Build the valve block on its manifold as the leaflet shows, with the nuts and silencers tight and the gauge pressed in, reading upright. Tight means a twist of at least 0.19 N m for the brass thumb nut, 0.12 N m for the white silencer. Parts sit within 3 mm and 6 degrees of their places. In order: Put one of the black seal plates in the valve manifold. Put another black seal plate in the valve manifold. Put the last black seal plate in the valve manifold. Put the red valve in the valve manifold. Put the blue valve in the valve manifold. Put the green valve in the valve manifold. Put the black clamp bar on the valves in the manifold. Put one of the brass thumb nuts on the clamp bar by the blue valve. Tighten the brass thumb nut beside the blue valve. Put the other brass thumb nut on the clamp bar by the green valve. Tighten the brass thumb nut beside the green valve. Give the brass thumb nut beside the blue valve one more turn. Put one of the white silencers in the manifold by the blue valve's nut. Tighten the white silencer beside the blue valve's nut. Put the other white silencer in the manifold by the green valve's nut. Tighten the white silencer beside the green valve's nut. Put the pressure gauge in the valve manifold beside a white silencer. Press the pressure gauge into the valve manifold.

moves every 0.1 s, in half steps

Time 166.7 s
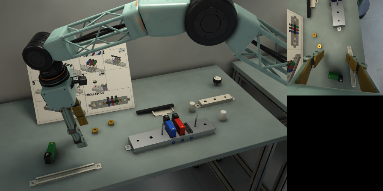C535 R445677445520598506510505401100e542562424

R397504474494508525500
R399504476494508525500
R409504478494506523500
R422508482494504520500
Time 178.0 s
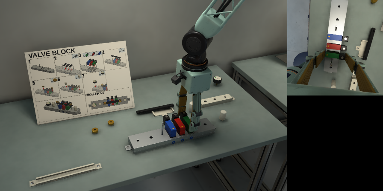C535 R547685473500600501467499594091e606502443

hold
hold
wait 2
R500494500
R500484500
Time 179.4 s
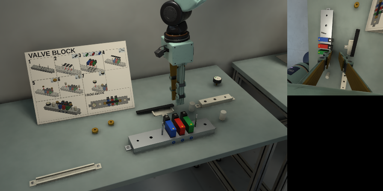C535 R536670490509599487473515595033e605506451

R445534584480504492500
R448534581483504494500
R454532572486504497500
R461532560487504499500
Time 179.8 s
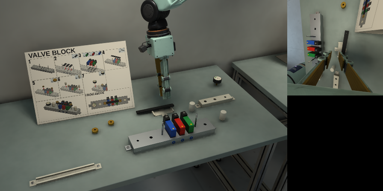C535 R526675505514596475476528593033e591524470

R472530543492502500500
R483526526496500501500
R492518511
R499512504
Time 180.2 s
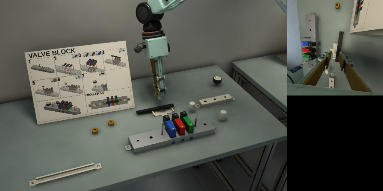C535 R522681511515594470477533592033e586533478

hold
R500500500
hold
hold
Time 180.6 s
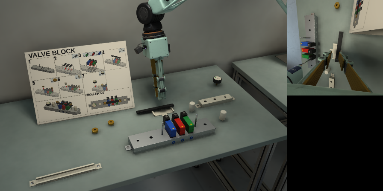C535 R522681511514595471477532592033e586532478

R500506500
R500512500499500501500
R500524500
R500534500
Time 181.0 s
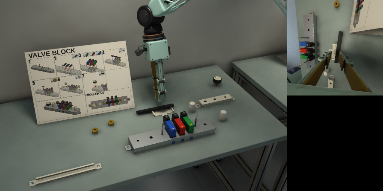C535 R522685511514594470476533592033e586533479

R499542501
R500542500
R500536500
R500526500
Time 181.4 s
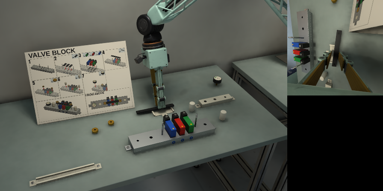C535 R522693511514594470477533591033e583538481

R500516500
R500508500
hold
hold
R500500500500500500467
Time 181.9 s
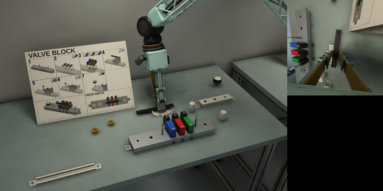C535 R522695511514594470476533592033e582539482

hold
hold
hold
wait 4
R500496500
